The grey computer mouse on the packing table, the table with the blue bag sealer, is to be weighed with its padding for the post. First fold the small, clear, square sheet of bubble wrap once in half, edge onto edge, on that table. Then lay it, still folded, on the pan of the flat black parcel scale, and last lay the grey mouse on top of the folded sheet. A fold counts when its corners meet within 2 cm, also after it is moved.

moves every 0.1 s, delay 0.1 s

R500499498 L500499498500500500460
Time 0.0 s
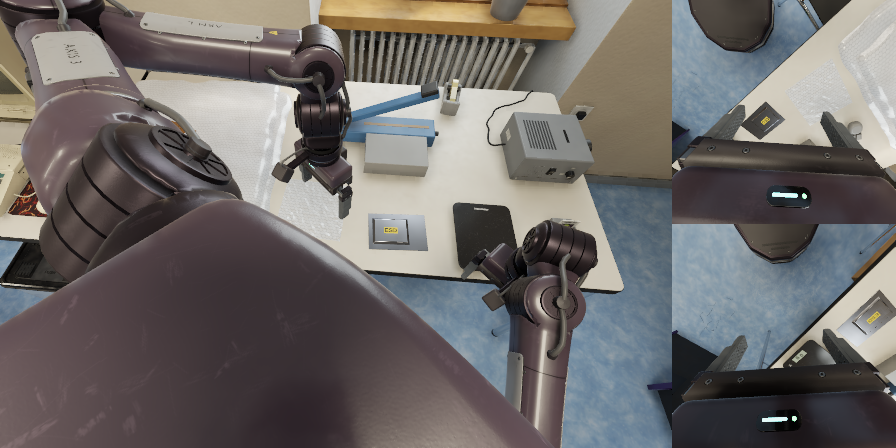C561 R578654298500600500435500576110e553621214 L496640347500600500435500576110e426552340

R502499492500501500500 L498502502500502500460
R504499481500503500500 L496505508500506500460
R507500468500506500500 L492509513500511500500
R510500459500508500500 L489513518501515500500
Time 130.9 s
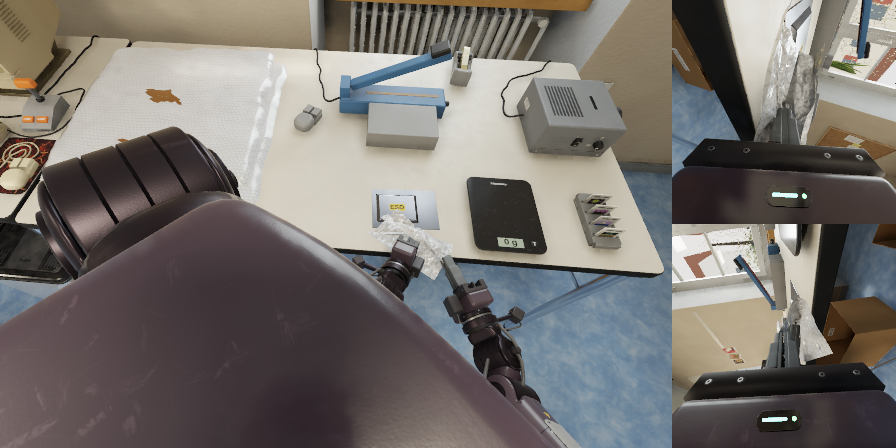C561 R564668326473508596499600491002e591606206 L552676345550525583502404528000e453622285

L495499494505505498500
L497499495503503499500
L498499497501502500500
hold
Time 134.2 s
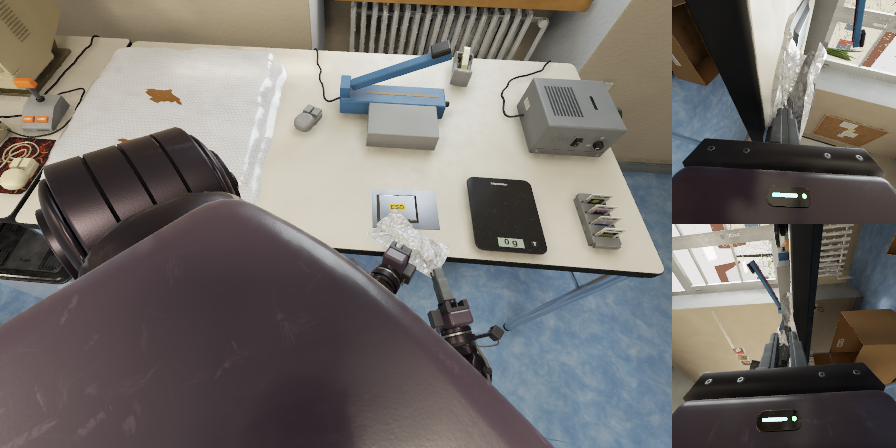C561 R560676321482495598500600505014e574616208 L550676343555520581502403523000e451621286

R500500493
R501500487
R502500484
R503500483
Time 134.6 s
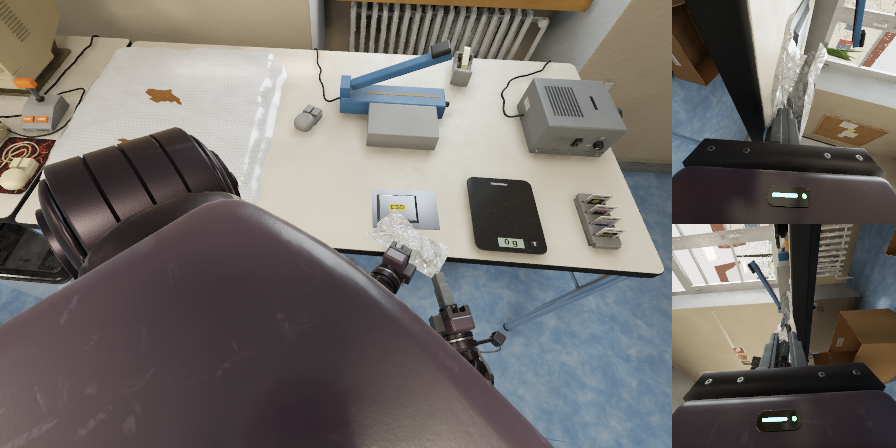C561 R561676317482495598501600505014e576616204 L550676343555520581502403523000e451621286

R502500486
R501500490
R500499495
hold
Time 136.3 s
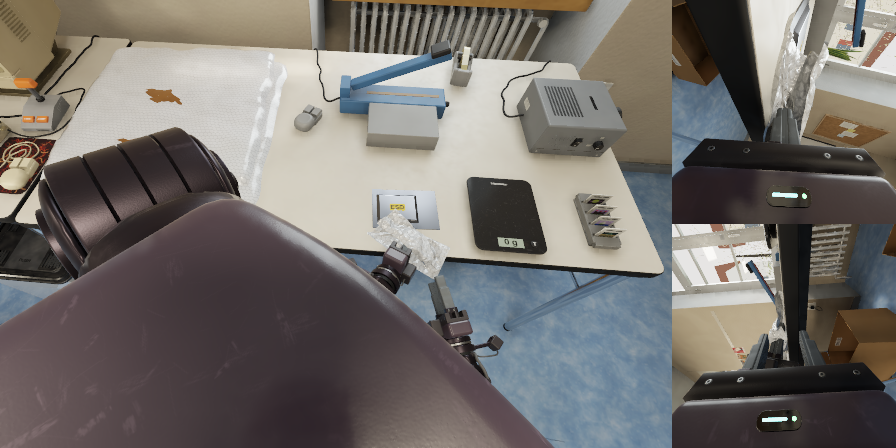C561 R560679318482495598500600505044e571618208 L550676343555520581502403523000e451621286

R498500508
R499499505
R499499502
hold
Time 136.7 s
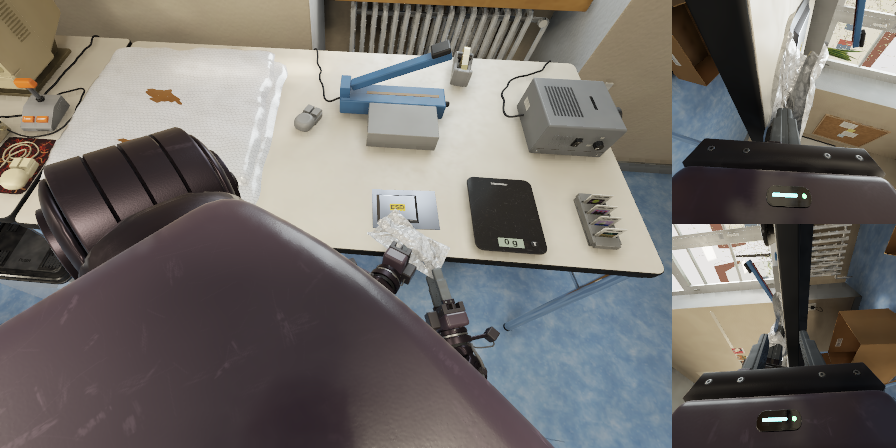C561 R560679322482495598500600505044e569618210 L550676343555520581502403523000e451621286

hold
R500499499500500500460
R500499499500500500460
R500500499500500500460
R499500499
R499499499
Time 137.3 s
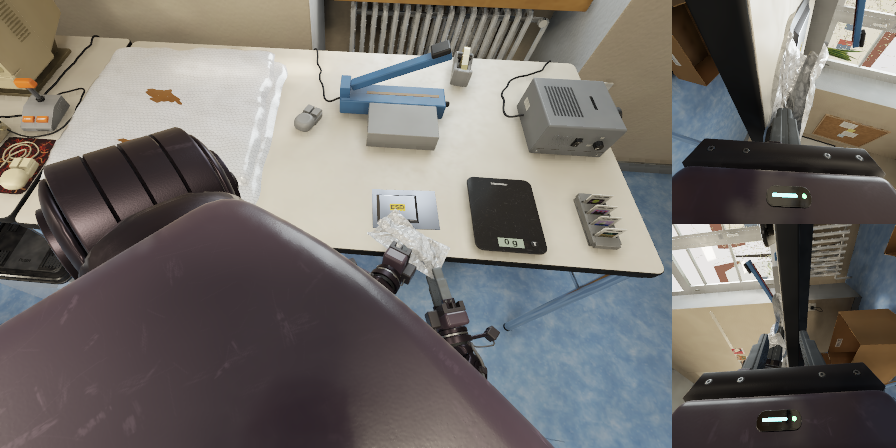C561 R560680322482495598500600505031e569618210 L550676343555520581502403523000e451621286

R499499499500500500469
R500499499
hold
hold
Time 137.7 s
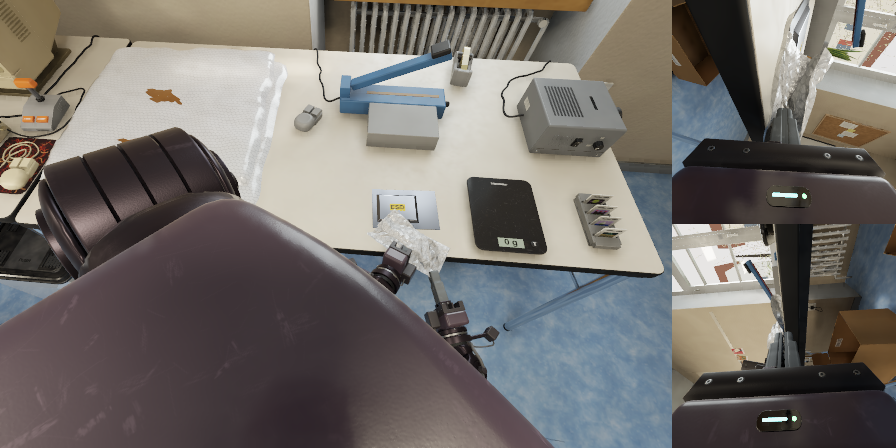C561 R560680322482495598500600505002e570618210 L550676343555520581502403523000e451621286

hold
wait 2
L495497492502500500500
L490496484503501499500
L485497475504502499500
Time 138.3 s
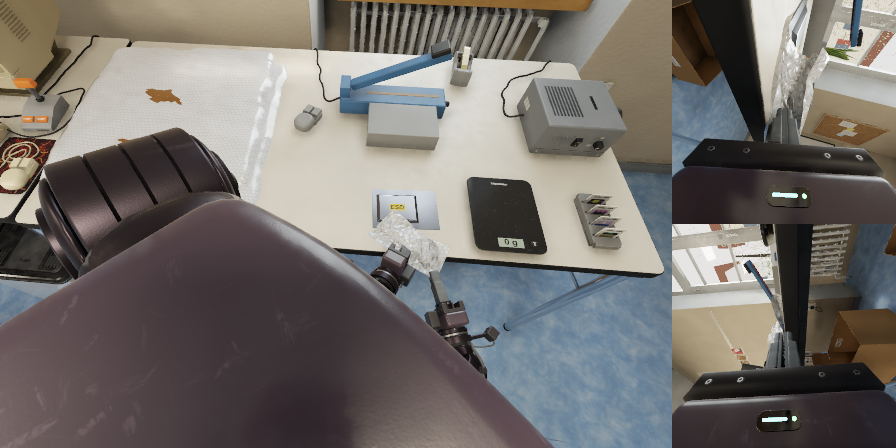C561 R560680322482495598500600505002e569618210 L548676339555518581501402521000e449621284

L480498470505502499500
L477499468504503499500
L476499470505504499500
L474500474506508499500
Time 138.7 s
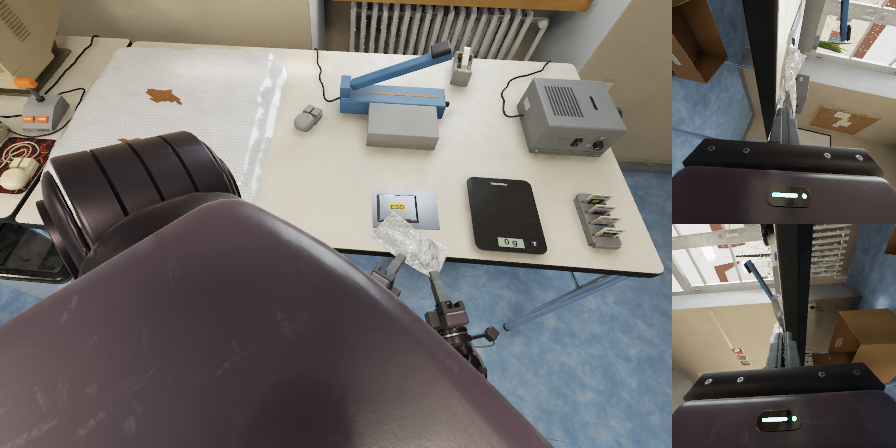C561 R560680322482495598500600505002e570618210 L540675328559513580501401515000e444619281

L472500478507512499500
L473500483506513500500
L476501487505511500500
L482500490504509499500
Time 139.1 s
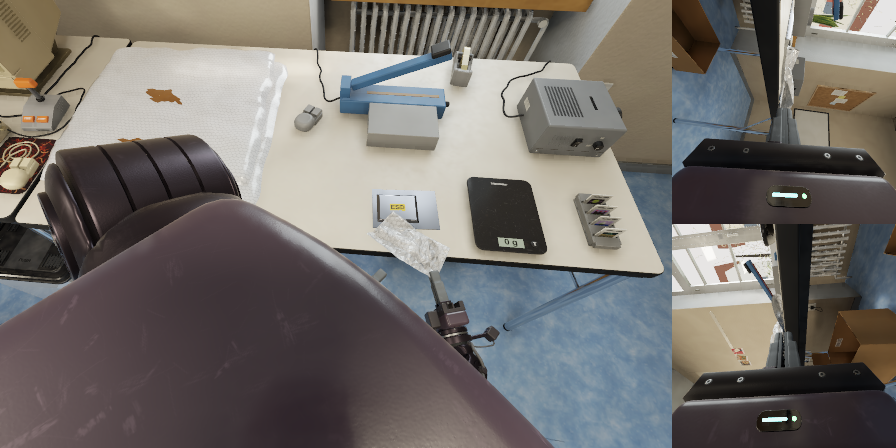C561 R560680322482495598500600505002e570618210 L528676318573505568502400505000e433613283

L488500492503506500500
L494500495502503500500
hold
hold
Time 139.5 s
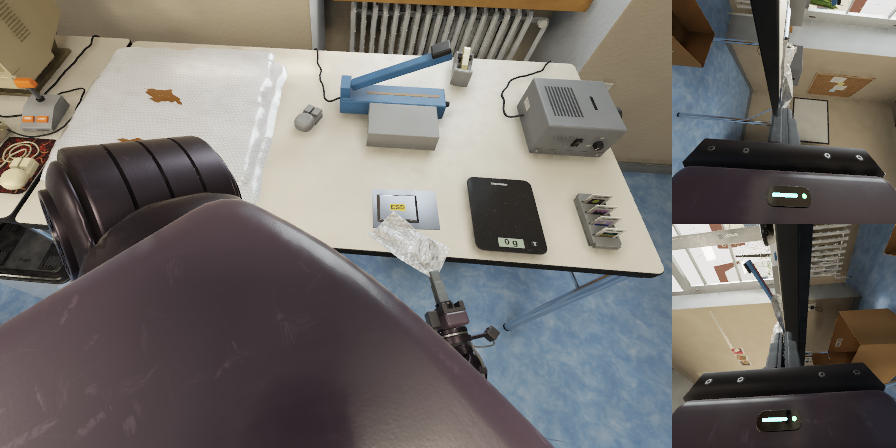C561 R560680322482495598500600505002e570618210 L524676316577503564502400502000e430612284

L500499500
hold
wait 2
Re504502500 L500499499e499502504
R500498499e509504497 Le496504506
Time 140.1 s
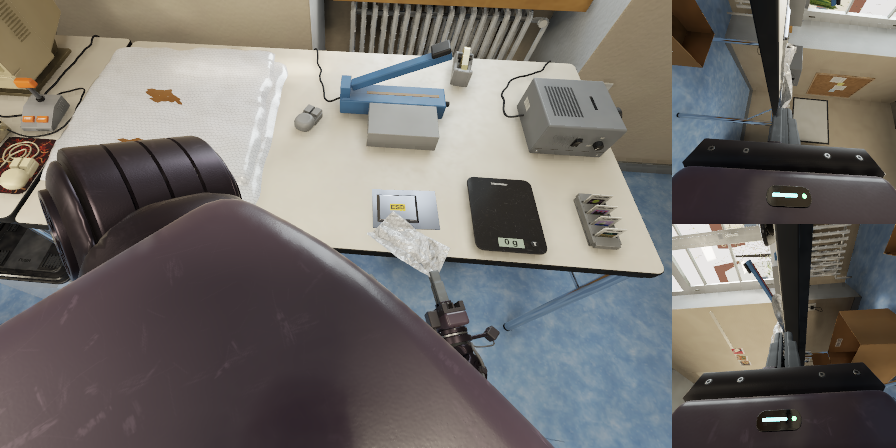C561 R560679322482495598500600505002e570618210 L524675316577503564502400502000e430612285

Re513506494 Le494506507
Re515508492 L499499499e492507507
Re517510491 L499498499e491509508
Re518511492 Le490510508
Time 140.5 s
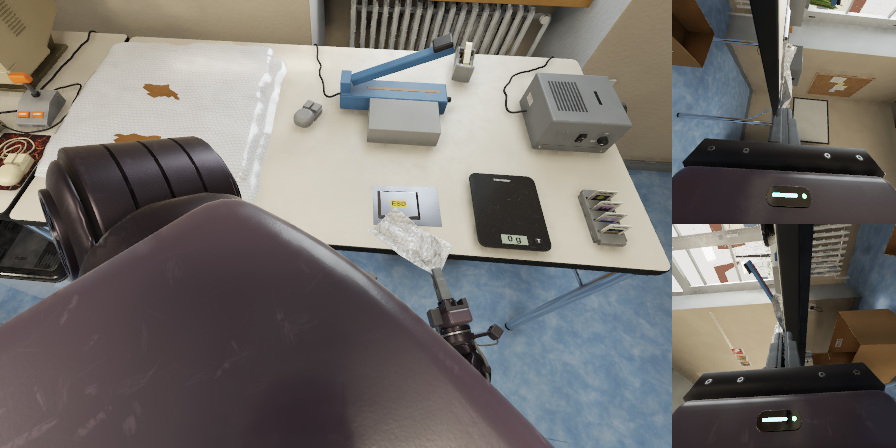C561 R560673322482495598500600505002e577615207 L524670316577503564502400502000e427609288

Re518511492 Le491511509
Re516511492 Le491511509
Re515511493 Le492511508
Re514511494 Le493511508
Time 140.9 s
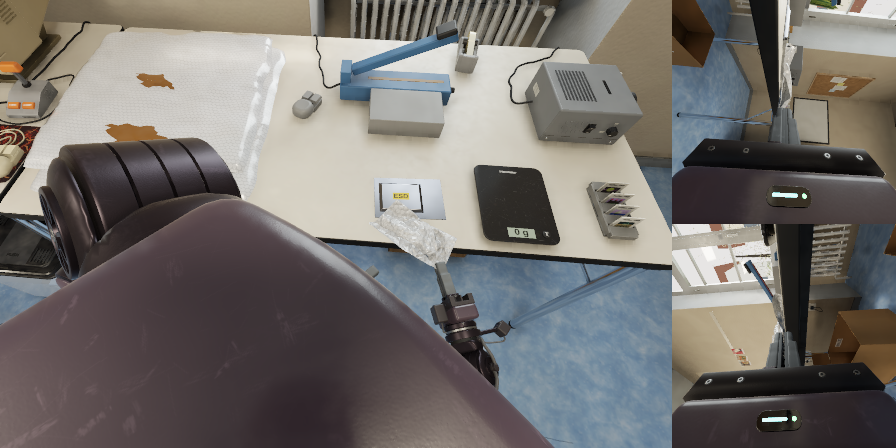C561 R560665322482495598500600505002e585612203 L524661316577503564503400502000e423606291

Re513511495 Le493512508
R499500499e511511495 L500500499e494511507
Re509509496 Le495509506
Re507507498 Le497507504
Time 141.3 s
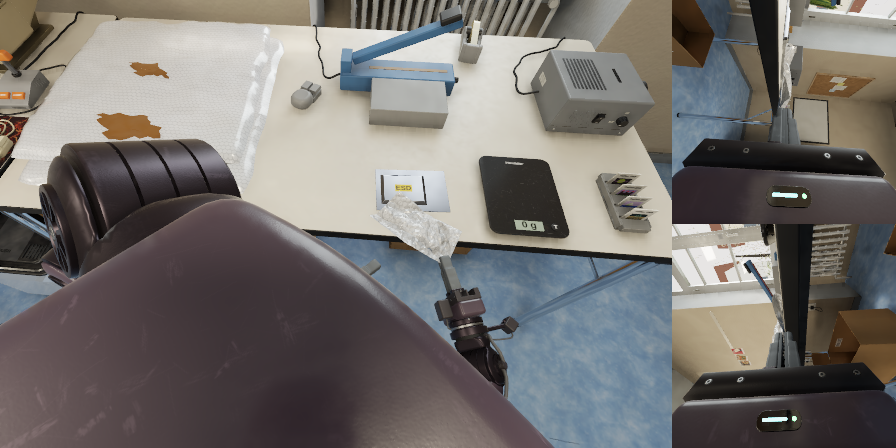C561 R560658322482495598500600505002e589608201 L524654316577503564503400502000e421602294

hold
R500500500e502503499 L500500499e499503502
hold
R500500499
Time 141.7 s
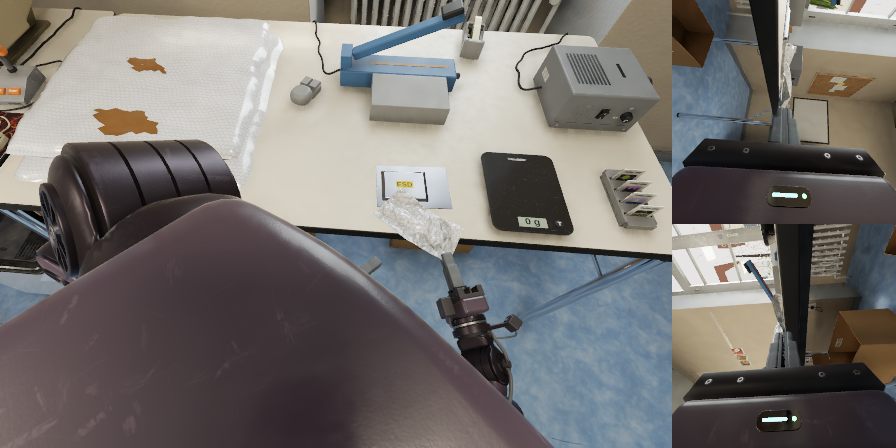C561 R560655322482495598500600505002e591607200 L524651316577503564502400502000e419601296

hold
hold
hold
R503499500500497500500
R508499501499493500500
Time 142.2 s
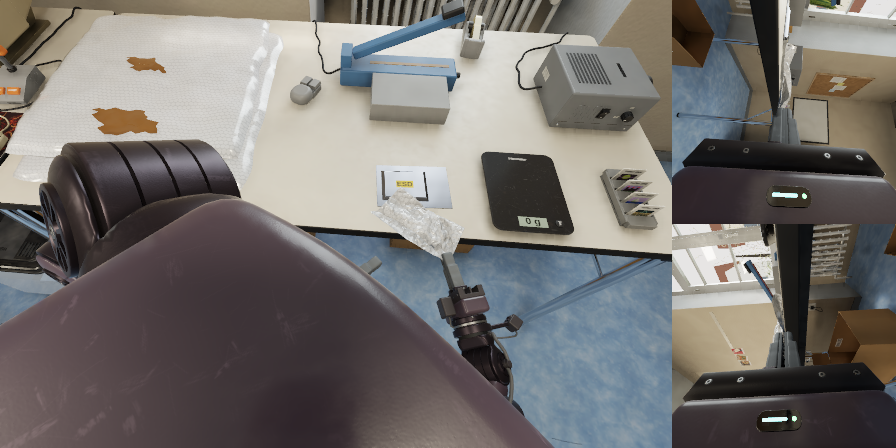C561 R560654322480495598500600505002e592607200 L524651316577503564502400502000e420601296

R513498501498490500500
R515498501498488500500
R516498502498487500500
R516498502498487499500
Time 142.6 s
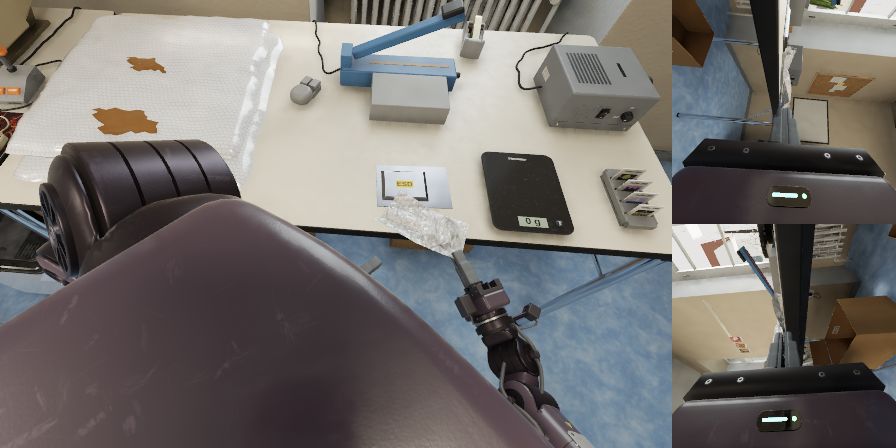C561 R566654323466497594500600503002e596603202 L524651316577503564502400502000e419601295

R515499501498487499500
R513499501499487500500
R512499501500487500500
R511498501500488500500
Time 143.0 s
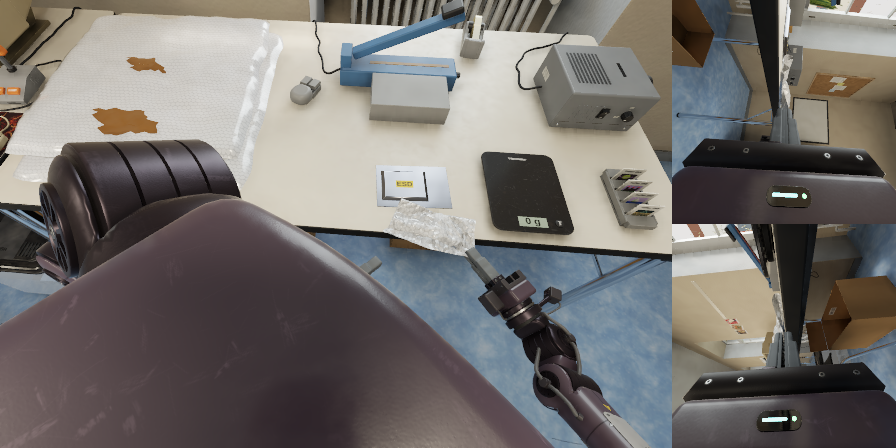C561 R573654324445500584500600500002e600598209 L524651316577503564502400502000e419601295

R510499500500489500500
R509499500500491500500
R506499500500493500500
R504499500500495500500
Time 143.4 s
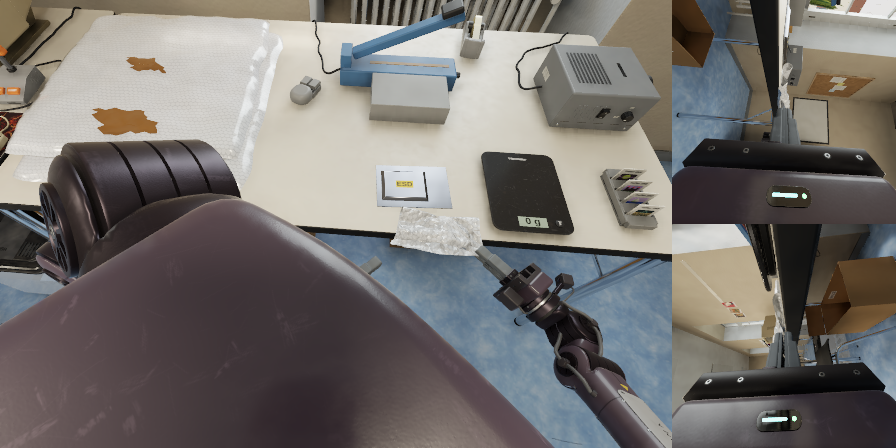C561 R577654324434500575500600500002e598597216 L524651316577503564502400502000e419601295

hold
hold
hold
L500499499500500500540
L500499499500500500540
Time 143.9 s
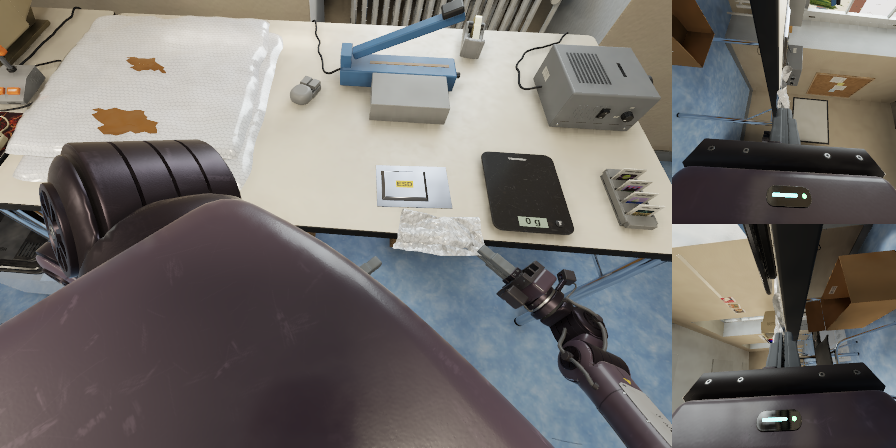C561 R578654325432500574500600500002e597597217 L524651316577503564502400502000e419601295

L499500499500500500540
L499500499500500500540
L500499500500500500529
L500499500
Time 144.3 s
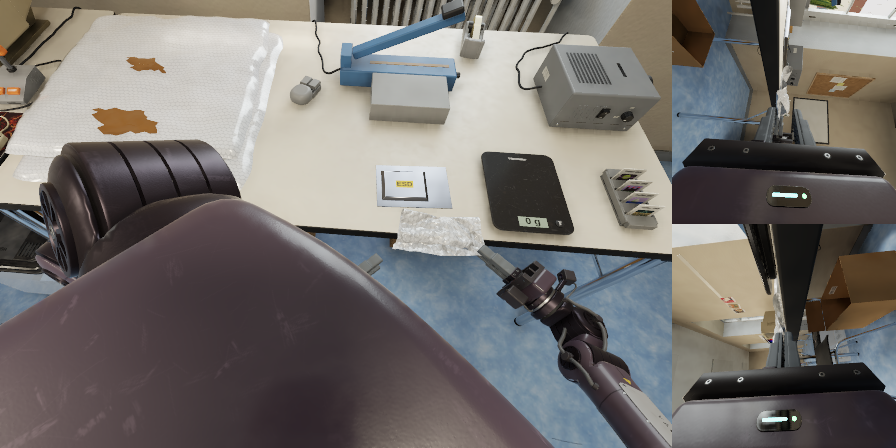C561 R578654325432500574500600500002e597597217 L524651316577503564502400502039e419601295

hold
hold
L501501501
L505502504
L509503509
